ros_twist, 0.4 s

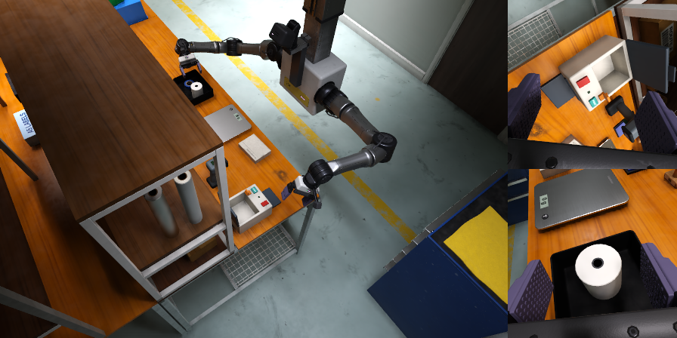R 451 -504 148, 16 91 -37, 98 -18 0, 88. L 538 536 296, 52 -11 -84, 70 -50 50, 94. Base. Camera 1070 987 1566, -32 -44 -84, -82 57 1

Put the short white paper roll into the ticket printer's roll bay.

right_twist: {linear: {x: 0.011, y: 0.062, z: -0.084}, angular: {x: -0.02, y: -0.01, z: 0.00}}
right_gripper: {position: 0.088}
left_twist: {linear: {x: 0.000, y: 0.000, z: 0.000}, angular: {x: 0.00, y: 0.00, z: 0.00}}
left_gripper: {position: 0.094}
cmd_vel: {linear: {x: 0.000, y: 0.000}, angular: {z: 0.000}}
